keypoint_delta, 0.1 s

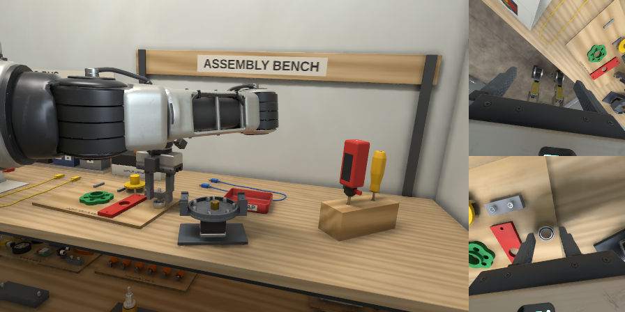R -186 286 754, 0 100 0, 95 0 -31, 46. L -585 38 687, 0 100 0, 97 0 25, 110. Base. Camera 1176, 1 22 98, 100 -5 0

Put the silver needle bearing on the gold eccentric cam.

R498509500500500500500500500 L500500500 B500500500
